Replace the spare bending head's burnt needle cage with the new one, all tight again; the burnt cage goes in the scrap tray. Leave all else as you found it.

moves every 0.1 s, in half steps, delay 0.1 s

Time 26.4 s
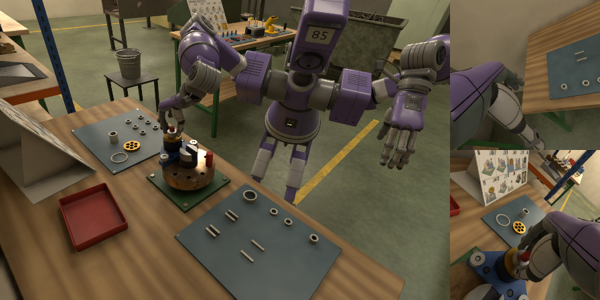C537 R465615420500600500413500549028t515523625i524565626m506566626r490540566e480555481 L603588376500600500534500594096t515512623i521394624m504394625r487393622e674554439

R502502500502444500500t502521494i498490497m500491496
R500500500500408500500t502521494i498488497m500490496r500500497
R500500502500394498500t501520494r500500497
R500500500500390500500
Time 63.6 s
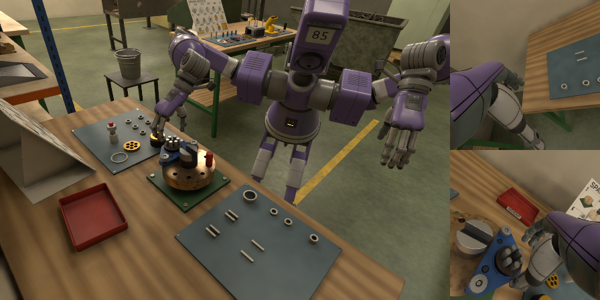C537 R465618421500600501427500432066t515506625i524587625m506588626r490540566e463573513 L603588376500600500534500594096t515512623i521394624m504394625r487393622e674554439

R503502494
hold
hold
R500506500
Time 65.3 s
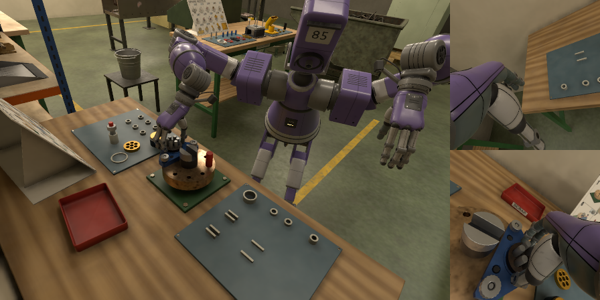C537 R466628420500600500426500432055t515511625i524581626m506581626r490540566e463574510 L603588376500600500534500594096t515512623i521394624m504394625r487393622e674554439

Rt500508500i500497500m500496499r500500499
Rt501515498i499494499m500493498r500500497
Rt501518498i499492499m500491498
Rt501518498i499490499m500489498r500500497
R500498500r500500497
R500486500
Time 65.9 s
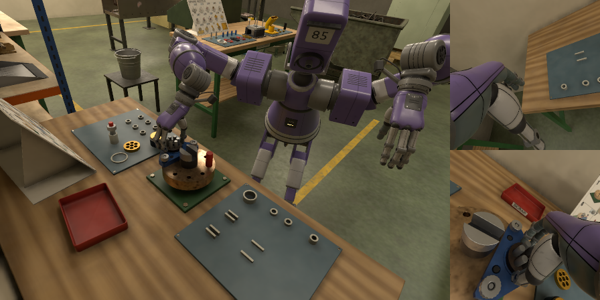C537 R466628420500600500426500432052t515513625i524580625m506581625r490540563e463574510 L603588376500600500534500594096t515512623i521394624m504394625r487393622e674554439

R500470500i499490499r500500497
R500458500
R502458500t501518497r500501497
R500456500
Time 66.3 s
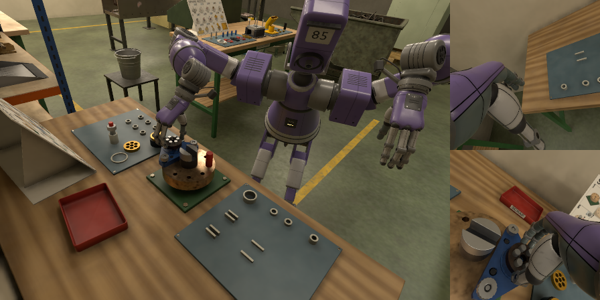C537 R466623420500600500426500432052t515513625i524579626m506580626r490540559e464573510 L603588376500600500534500594096t515512623i521394624m504394625r487393622e674554439

R496452497
R486440486r500501499
R472430472
R452438453
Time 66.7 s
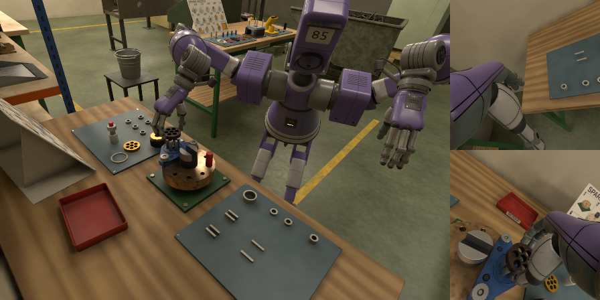C537 R464612419500600500426500432052t515513625i524579626m506580626r490542557e465569510 L603588376500600500534500594096t515512623i521394624m504394625r487393622e674554439

R439460441r500501499
R437496443e503500448
R448528453
R466542471
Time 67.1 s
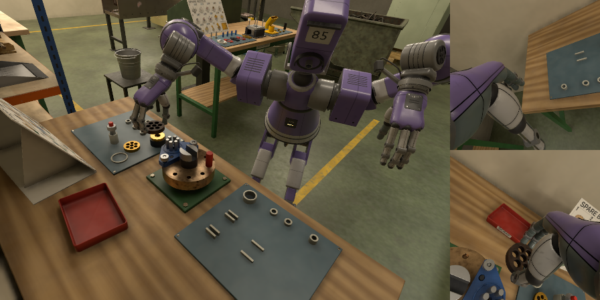C537 R453604408501600500427501432052t515513625i524579626m506580626r490543556e468564500 L603588376500600500534500594096t515512623i521394624m504394625r487393622e674554439

R485536488
R498520498
R500508500
hold
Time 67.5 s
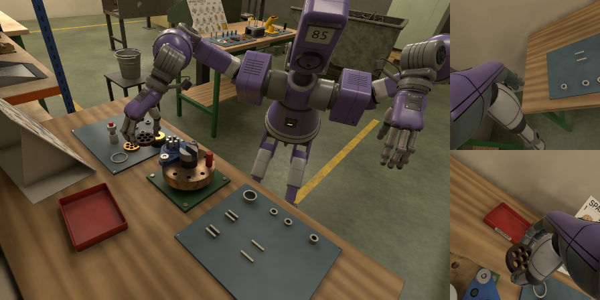C537 R449611404500600500426500432052t515513625i524579626m506580626r490543556e467567496 L603588376500600500534500594096t515512623i521394624m504394625r487393622e674554439

hold
B501500500
B510500500
B525500500
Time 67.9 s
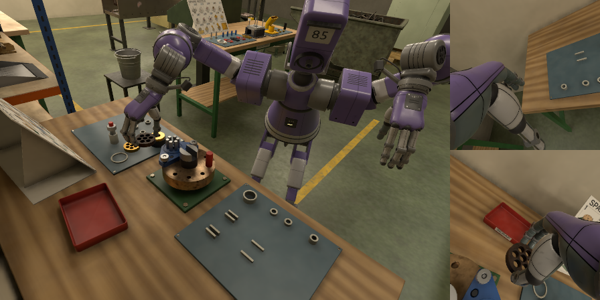C537 R449611404500600500426500432052t515513625i524579626m506580626r490543556e467567496 L603588376500600500534500594096t515512623i521394624m504394625r487393622e674554439

B539500500
B544500501
B539500501
B524500500
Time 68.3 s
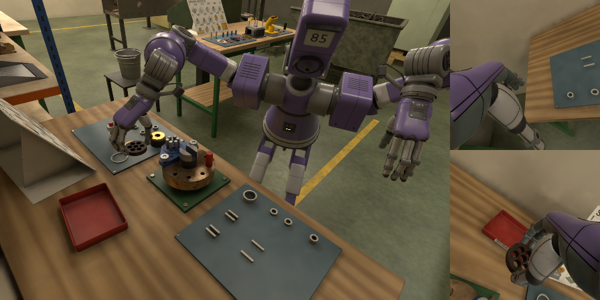C537 R444612390500600500427500432052t515513625i524579626m506580626r490543556e462567484 L598588363500600500534500594096t515512623i521394624m504394625r487393622e670554426

hold
hold
hold
hold
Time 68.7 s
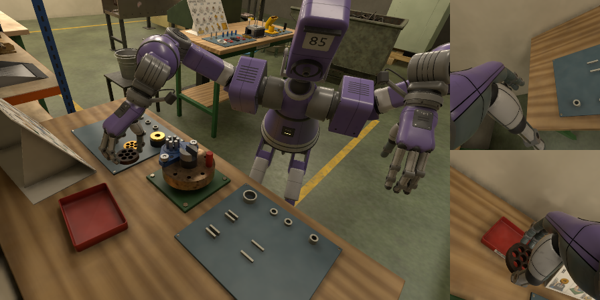C537 R442611385500600500426500432052t515513625i524579626m506580626r490543556e460567477 L596588357500600500534500594096t515512623i521394624m504394625r487393622e667554420

hold
hold
hold
R489506490500496500500
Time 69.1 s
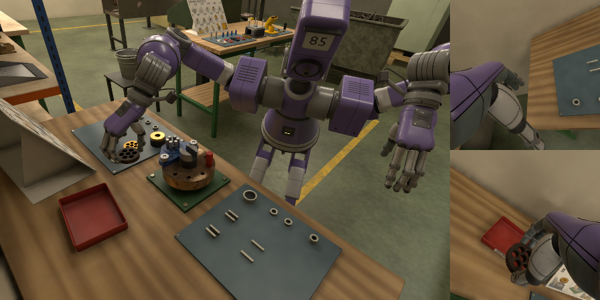C537 R442611385500600500427500432052t515513625i524579626m506580626r490543556e460567478 L596588357500600500534500594096t515512623i521394624m504394625r487393622e668554420

R477516479500490500500
R460530464500484500500
R450536455500480500500
R443542446500478500500
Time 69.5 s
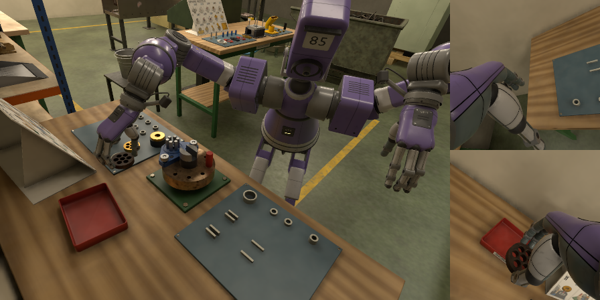C537 R437615381500600500431500427052t515513625i524579626m506580626r490543556e460569474 L596588357500600500534500594096t515512623i521394624m504394625r487393622e667554420

R441546444498476502500
R443554446498474502500
R446560452498472502500
R457564462498474502500
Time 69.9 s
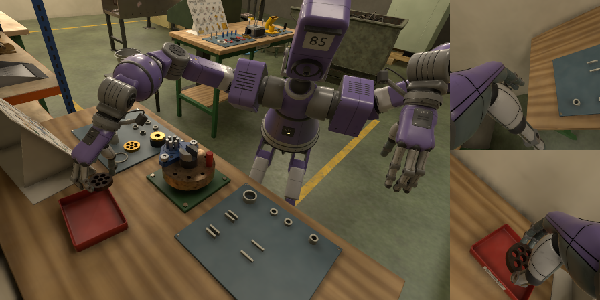C537 R425625370500600501445501417052t515513625i524579626m506580626r490543556e460577461 L596588357500600500534500594096t515512623i521394624m504394625r487393622e667554420

R469566474498478502500
R484552486498484500500
R493536493498488500500
R498516498
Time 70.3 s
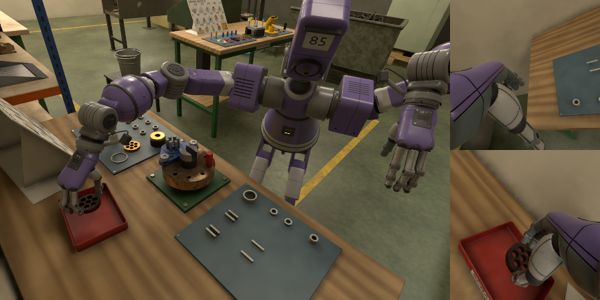C537 R418638364500600500459500409052t515513625i524579626m506580626r490543556e461588452 L596588357500600500534500594096t515512623i521394624m504394625r487393622e667554420

hold
hold
R502504500502500502500
R502512500
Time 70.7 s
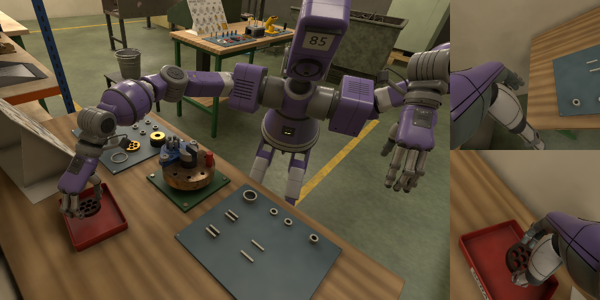C537 R418640363500600499462500408052t515513625i524579626m506580626r490543556e461590451 L596588357500600500534500594096t515512623i521394624m504394625r487393622e667554420

R502522500
R500528500
R500526500
R500520500
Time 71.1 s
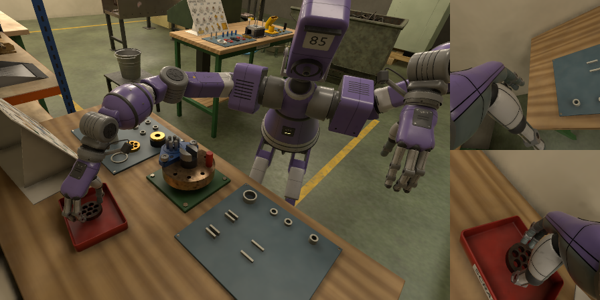C537 R418645363499600500462500408052t515513625i524579626m506580626r490543556e461591451 L596588357500600500534500594096t515512623i521394624m504394625r487393622e667554420

R500516502
R500514500
R500508500
hold
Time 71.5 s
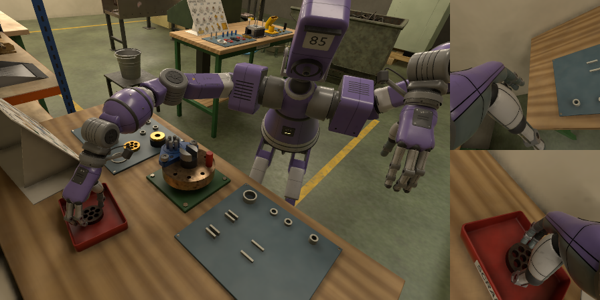C537 R418649363499600500462500408052t515513625i524579626m506580626r490543556e461593451 L596588357500600500534500594096t515512623i521394624m504394625r487393622e667554420

hold
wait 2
R500502500t500509499i500495500m500495499
Rt500499500i500499500m500499500
Ri500501500m500501500
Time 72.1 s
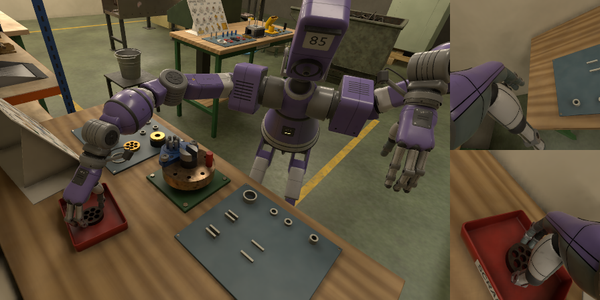C537 R418649363499600500462500408052t515512624i524579626m506580626r490543556e461593451 L596588357500600500534500594096t515512623i521394624m504394625r487393622e667554420

R500498500t500499500i500502500m500502500
R500480500t500499500i500503500m500503500
R502458502t500498500i500503500m500503500
R501430506t500495500i500506500m500506500r500499504
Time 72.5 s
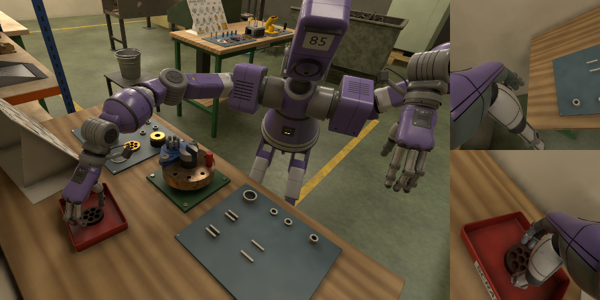C537 R418646363499600500462500408057t515510625i524582626m506582626r490543556e461593451 L596588357500600500534500594096t515512623i521394624m504394625r487393622e667554420

R500412516500502500500t500496500r500499505
R500402532500504500500r500499505
R499408550502504500500r500499505
R497414564502504498500r500499505
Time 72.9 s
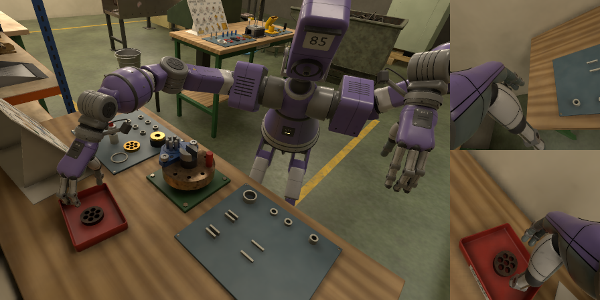C537 R418628368499600500460499408066t515506625i524587626m506588626r490542561e460584456 L596588357500600500534500594096t515512623i521394624m504394625r487393622e667554420

R498420572500504498500r500499504
R498430572500504500500
R498440570500504500500
R499472552
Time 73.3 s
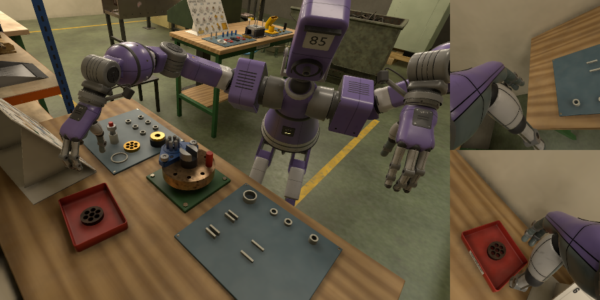C537 R418612383499600500457499410067t515506625i524587626m506588626r490540565e457577471 L596588357500600500534500594096t515512623i521394624m504394625r487393622e667554420

R500502532502502498500
R500512512
R500504502
hold
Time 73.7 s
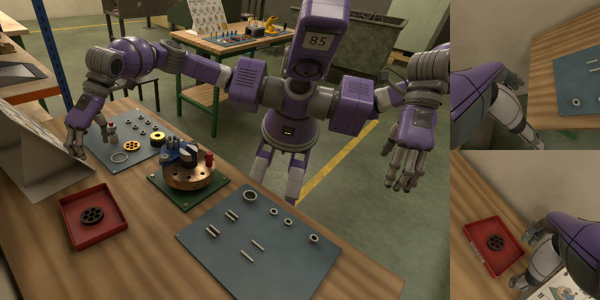C537 R418611389500600500456500410067t515506625i524587626m506588626r490540566e456577478 L596588357500600500534500594096t515512623i521394624m504394625r487393622e667554420

R500500500
B498500500
B490500500
B475499500
B462498500
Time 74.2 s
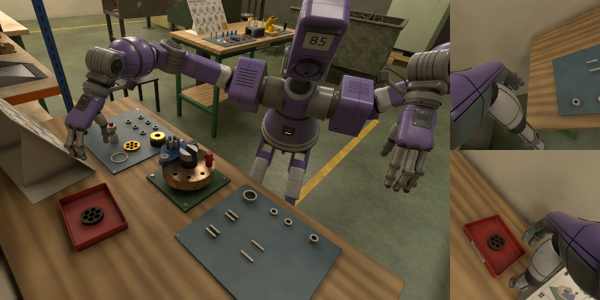C537 R418612390500600501456501410067t515506625i524587626m506588626r490540566e456577479 L596588358500600500534500594096t515512623i521394624m504394625r487393622e668554422

B456498501
B460498501
B475499500
hold
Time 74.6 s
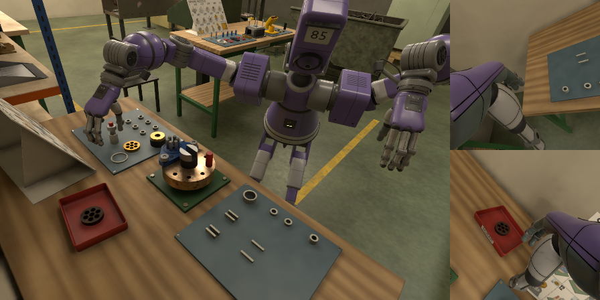C537 R424611407500600500456500410067t515506625i524587626m506588626r490540566e461577495 L602587376500600499534501594096t515512623i521394624m504394625r487393622e673553438

hold
hold
hold
hold
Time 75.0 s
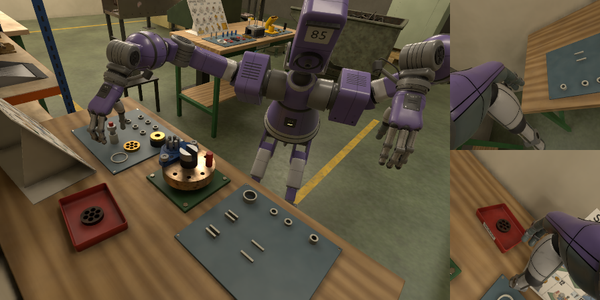C537 R424612407500600501456501410067t515506625i524587626m506588626r490540566e462577497 L602588376500600500534500594096t515512623i521394624m504394625r487393622e674554440

hold
hold
R499506510500506500500
R499512522500514500500
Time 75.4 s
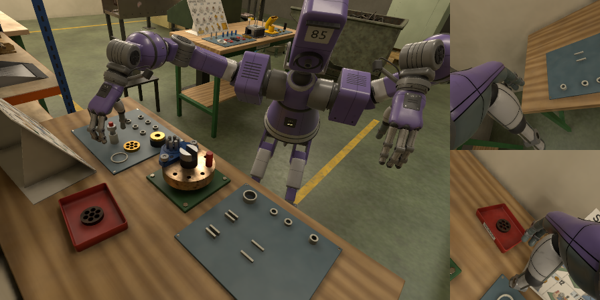C537 R424611408500600501456500410067t515506625i524587626m506588626r490540566e462577497 L602588376500600500534500594096t515512623i521394624m504394625r487393622e674554439

R499522536500524500500
R500530546500530500500
R499534552500534500500
R498534556500536500500
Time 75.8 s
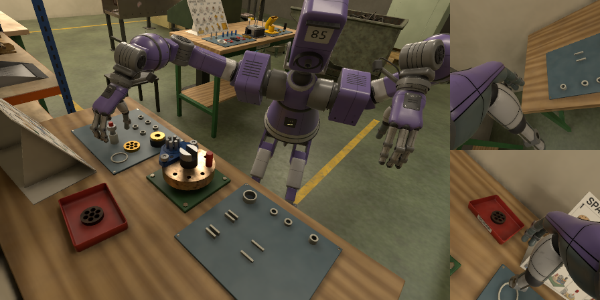C537 R424615415500600500443500418067t515506625i524587626m506588626r490540566e461579505 L602588377500600500534500594096t515512623i521394624m504394625r487393622e674554440

R499532554500536500500
R499534554500536498500
R497534554500536498500
R497536554502536500500
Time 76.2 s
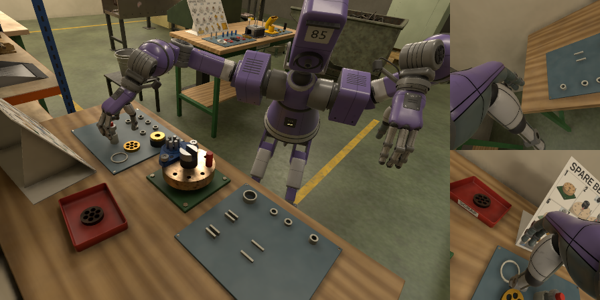C537 R424622426500600500423500436067t515506625i524587626m506588626r490540566e459585515 L602588377500600500534500594096t515512623i521394624m504394625r487393622e674554440

R499538548502536500500
R500540542502536500500
R499544538500536500500
R498546532500534500500
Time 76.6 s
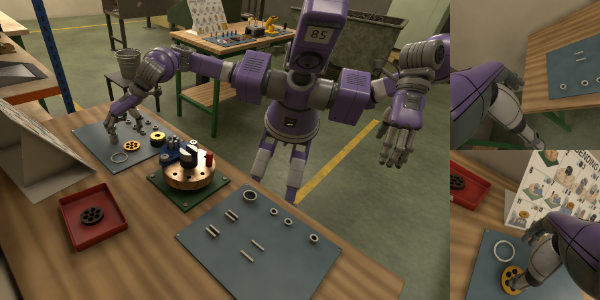C537 R423630437500600500409500459067t515506625i524587626m506588626r490540566e458592522 L602588377500600500534500594096t515512623i521394624m504394625r487393622e674554440

R498548526502534498500
R500546516502530498500
R501536508500522500500
R499526504500516500500
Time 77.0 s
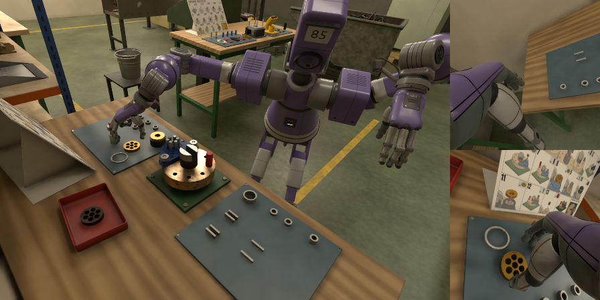C537 R423640442500600500402500482067t515506625i524587626m506588626r490540566e458594522 L602588377500600500534500594096t515512623i521394624m504394625r487393622e674554440

R500512502
hold
hold
R500500500
hold
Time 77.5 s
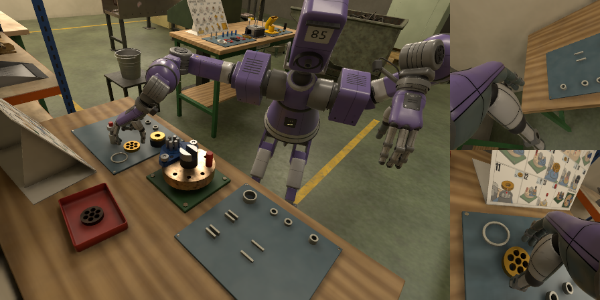C537 R423644443500600500401500489067t515506625i524587626m506588626r490540566e458594521 L602588377500600500534500594096t515512623i521394624m504394625r487393622e674554440

R500506500
R500514500
R502520500
R502524500t500502500i500499500m500497500
R500518502t500505500i500496500m500495500
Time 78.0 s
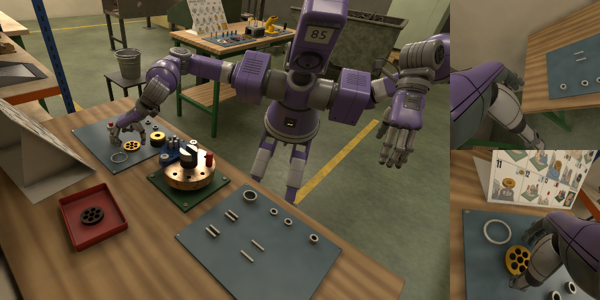C537 R423646443500600500401500489067t515506625i524587626m506588626r490540566e458594521 L602588377500600500534500594096t515512623i521394624m504394625r487393622e674554440

hold
Rt500504500i500496500m500495500
R500500498t500504500i500496500m500495500
Rt500504500i500495500m500494500
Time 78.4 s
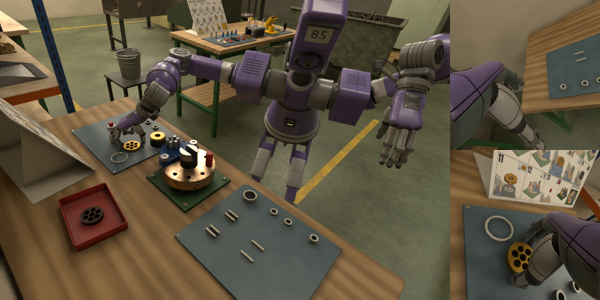C537 R423648443500600500401500489058t515510625i524583626m506582626r490540566e458595521 L602588377500600500534500594096t515512623i521394624m504394625r487393622e674554440

Rt500499500i500495500m500499500
Rt500500499i500500499m500499499
Rt500508499i499498499m500496498
Rt501516498i499495499m500493498r500500497
Rt501519498i499492499m500491498
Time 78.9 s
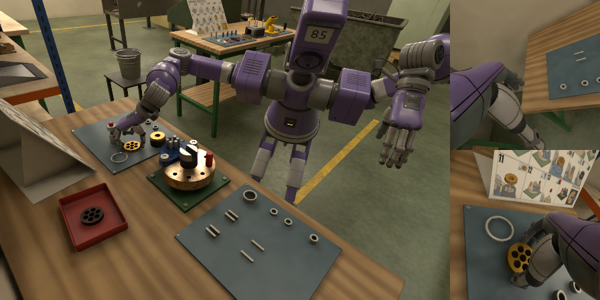C537 R423648443500600500401500489053t515511624i524580625m506580625r490540565e458595521 L602588377500600500534500594096t515512623i521394624m504394625r487393622e674554440

R500496500r500500497
R500480500500498500500t501518498i499491499m500490498r500500497
R505462497500494500500
R519440491500488500500r500500497
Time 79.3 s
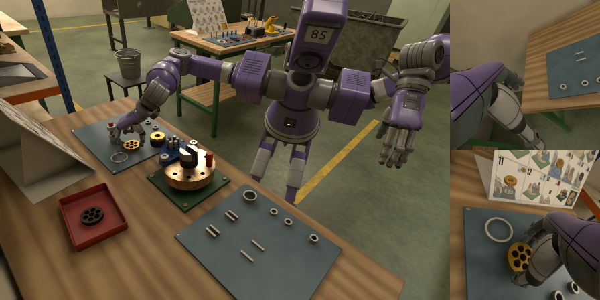C537 R423646443500600500401500488052t515513624i524580625m506579625r490541561e458595521 L602588377500600500534500594096t515512623i521394624m504394625r487393622e674554440

R535426481500482500500
R550424473500478500500r500501497
R561430466500478500500e502470484
R568434463500478500500
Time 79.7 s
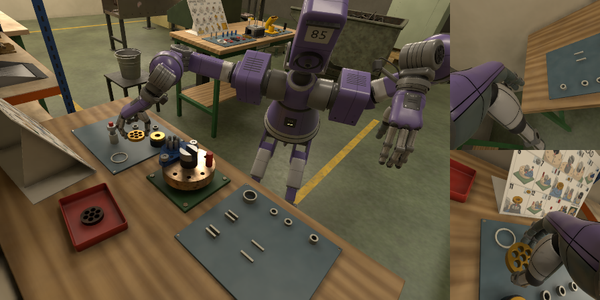C537 R431631438500600500403500474052t515513624i524580625m506579625r490541558e458591521 L602588377500600500534500594096t515512623i521394624m504394625r487393622e674554440

R572440461500478500500t500518498r500501498
R574442460500478500500
R574442458500478500500
R574448458500478500500
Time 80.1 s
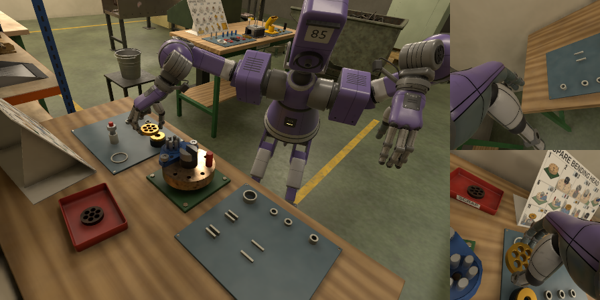C537 R447619430500600500409500459052t515513624i524579625m506579625r490542556e460582516 L602588377500600500534500594096t515512623i521394624m504394625r487393622e674553440

R576454458500476498500
R572474459500474498500
R559498466500474500500
R537518479498478500500
